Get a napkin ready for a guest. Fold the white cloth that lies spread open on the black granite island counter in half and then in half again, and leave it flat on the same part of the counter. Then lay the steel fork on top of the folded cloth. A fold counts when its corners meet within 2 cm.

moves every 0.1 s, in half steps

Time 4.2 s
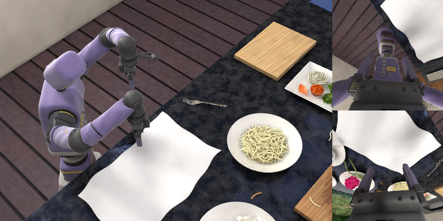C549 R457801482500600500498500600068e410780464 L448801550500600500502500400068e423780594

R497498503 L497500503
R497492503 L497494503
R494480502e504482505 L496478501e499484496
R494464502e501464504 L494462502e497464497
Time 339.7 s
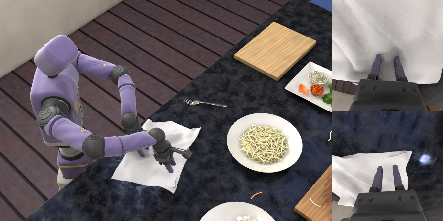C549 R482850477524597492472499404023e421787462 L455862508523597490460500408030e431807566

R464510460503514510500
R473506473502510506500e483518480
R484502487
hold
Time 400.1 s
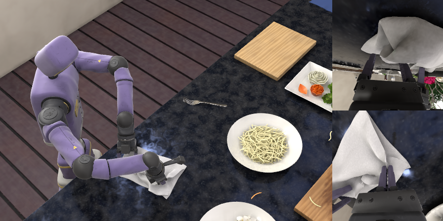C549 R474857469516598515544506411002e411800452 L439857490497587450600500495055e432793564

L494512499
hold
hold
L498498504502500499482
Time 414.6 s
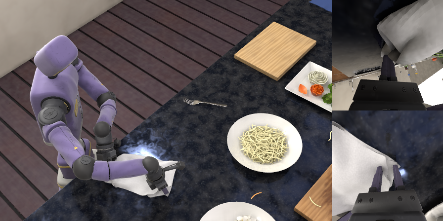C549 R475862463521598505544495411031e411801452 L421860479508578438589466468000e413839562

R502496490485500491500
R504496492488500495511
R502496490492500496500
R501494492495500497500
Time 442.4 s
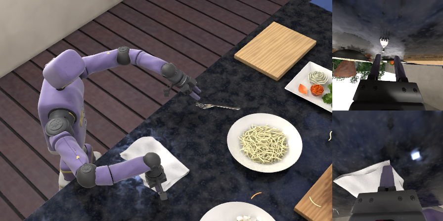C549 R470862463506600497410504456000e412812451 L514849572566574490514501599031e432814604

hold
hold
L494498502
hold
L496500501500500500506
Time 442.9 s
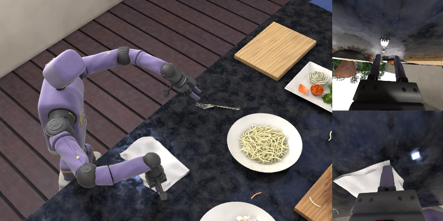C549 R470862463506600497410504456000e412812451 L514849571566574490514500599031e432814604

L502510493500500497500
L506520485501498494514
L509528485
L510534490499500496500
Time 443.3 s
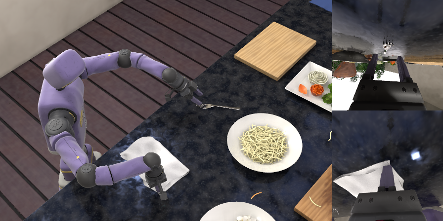C549 R470862463506600497410504456000e412812451 L516854569568573491513500599045e433816600

L507532496
L504528499
L503522500
L500518500500500500500
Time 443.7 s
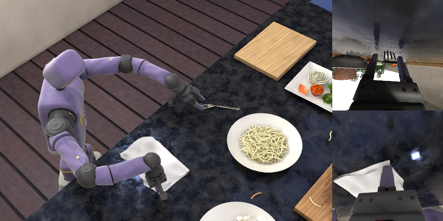C549 R470862463506600497410504456000e412812451 L518860568569572491514500599045e434820596

L497508503
hold
hold
L494498502500500500460
L494500502500500500460
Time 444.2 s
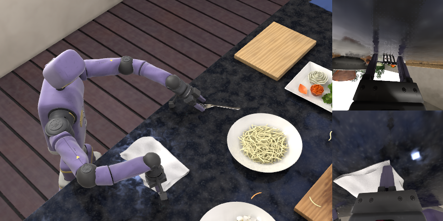C549 R470862463506600497410504456000e412812451 L519862568569572491513500599044e434821596

L493500501500500500460
L494498499500500500462
hold
L494498502
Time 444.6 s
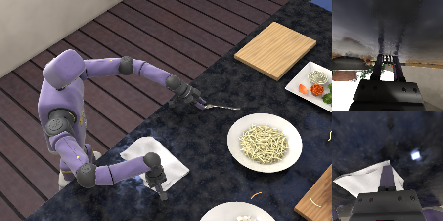C549 R470862463506600497410504456000e412812451 L519862567569572491513500599024e434821595

hold
hold
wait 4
L493498504
hold
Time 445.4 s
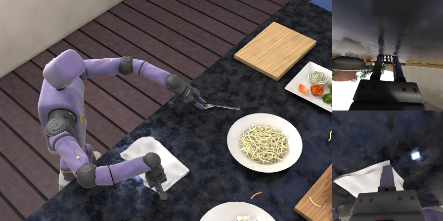C549 R470862463506600497410504456000e412812451 L519862568569572491513500599024e434821596

hold
hold
L490482500
L483468498
L475458495500504500500
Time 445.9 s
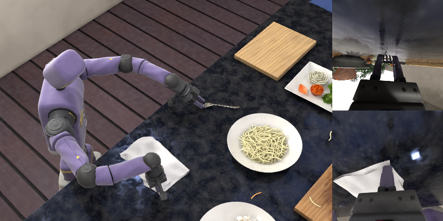C549 R470862463506600497410504456000e412812451 L517858568569572491513500599024e434819598

L469456487500506500500
L466462481500508500500
L467470476498510501500
L471478475497510500500
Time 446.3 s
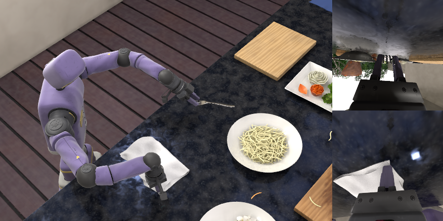C549 R470862463506600497410504456000e412812451 L511850563568572487519500598024e432815603

L477486478500508500500
L485492489500504500500
hold
L496500501
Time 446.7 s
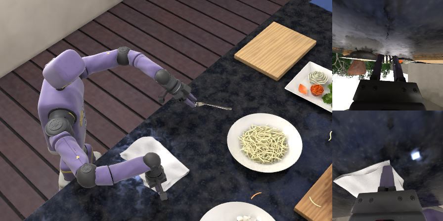C549 R470862463506600497410504456000e412812451 L508849560568572484523500597024e432815604

hold
L493496498500502500500
L472490482500508500500e498490504
L448484462500514500500
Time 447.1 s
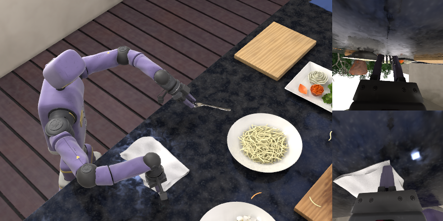C549 R470862463506600497410504456000e412813451 L506848558567572482525500597024e432813605

L431482448500518500500
L423480439498522501500
L421484433498524501500
L420490428500524500500
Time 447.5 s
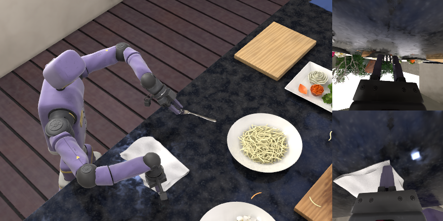C549 R470862463506600497410504456000e412813451 L490844545564572472540500592024e431811607

L423496426500524500500
L425500425498524501500
L425504425498524501500
L425506422500524500500
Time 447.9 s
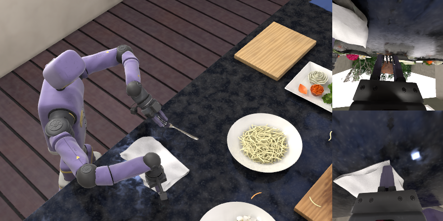C549 R470862463506600497410504456000e412813451 L474844528558572461556500583024e433811601

L427508421500524500500
L429512421498524501500
L434520427498524501500
L442530436500520500500
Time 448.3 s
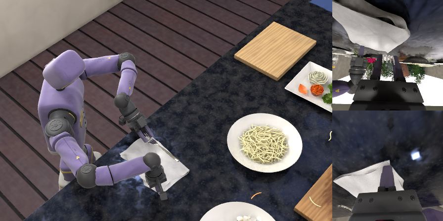C549 R470862463506600497410504456000e412813451 L459847511550572452570500572024e436812590

L461542459500514500500
L479548481
R497500503 L492544496
L496534501
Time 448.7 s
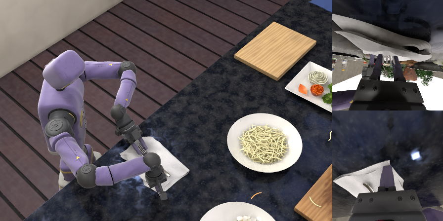C549 R470862463506600497410504456000e412813451 L454857504547572449574500567024e436818584

L497516503
hold
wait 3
L498500501
L501500502
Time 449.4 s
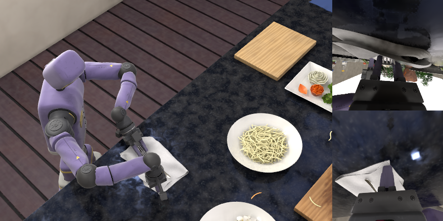C549 R470862463506600497410504456000e412813451 L454860504547572449574500568024e436820584

hold
hold
hold
L497496503500502500514
L498496501500502500519
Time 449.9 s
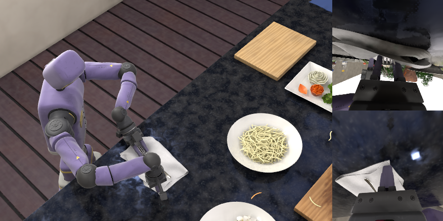C549 R470862463506600497410504456000e412813451 L454860504546572449574500567024e436820585

R497498503 L498492501
R498494501 L497488503500500500507
R497484503 L497478503
R494474502500500500516 L497464503
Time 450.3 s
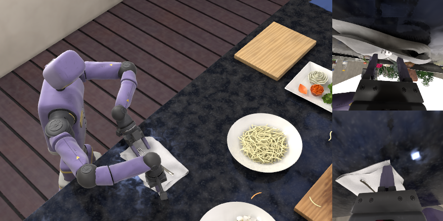C549 R470861463506600497410504456000e412812451 L454857504546572449574500567044e436818585

R487460500 L500444510
R480446498500500500532 L505428519499500498503
R472446497 L515422534
R466450494501502502519 L527424548
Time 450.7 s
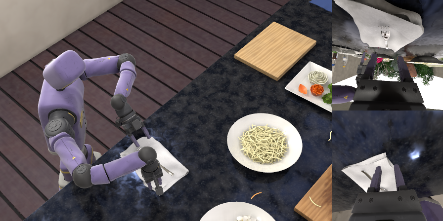C549 R466851462506600497410504456032e409809449 L456842508547572448574500567047e436809589

R466460497504502502500 L540438561
R469470500507502502506 L547452570
R473480499508502501500 L546466568
R477488501508502501503 L544478562500498500503
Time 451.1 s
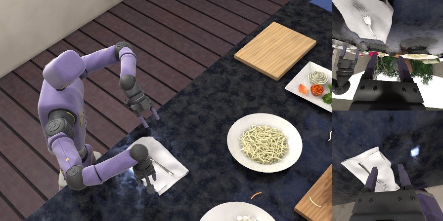C549 R460844461505600502410506458047e403809446 L466831523546572448575500567047e432805602

R483494501506502501500 L536490553
R486496501506502501500 L527496542
L515498524
R494498502
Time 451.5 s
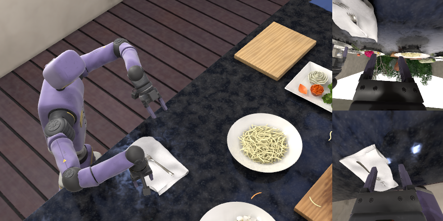C549 R457843461505600506409507459050e401809445 L473830531546572448574500567050e430806607

hold
hold
L497498503
hold
hold
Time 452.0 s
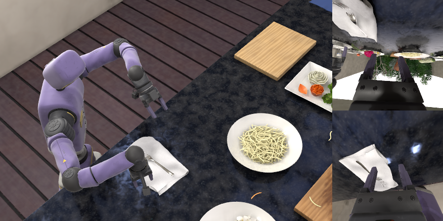C549 R457843461505600506409507459050e401809445 L473830531547572448574500567050e430806607

R473482496500500500505
R449466488500500500511
R432462484
R425466482500500500503
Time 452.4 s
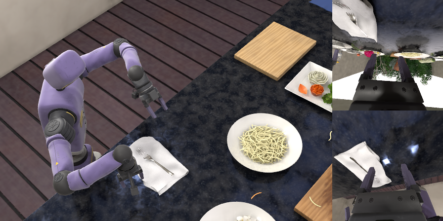C549 R446837458506600506409508459064e394810443 L473830531547572448574500567050e430806607

R426472483
R433478485
R443486487
R454490489
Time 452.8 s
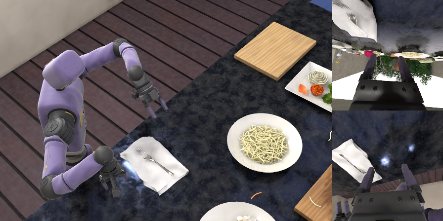C549 R432833454506600506409508459064e382813441 L473830531547572448574500567050e430806607

R472494495
hold
R497498503
hold
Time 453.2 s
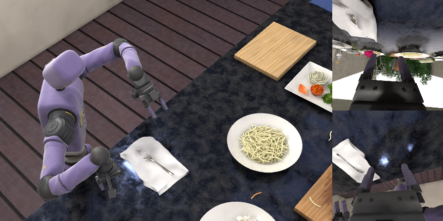C549 R430833454505600506409507459064e380813441 L473830531547572448574500567050e430806607

hold
hold
hold
hold
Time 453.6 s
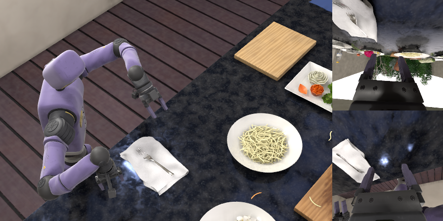C549 R430833454505600506409507459064e380813441 L473830531547572449574500567050e430806607

hold
hold
hold
hold
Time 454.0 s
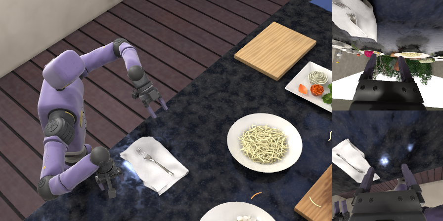C549 R430833454505600506409507459064e380813441 L473830531547572449574500567050e430806607

done
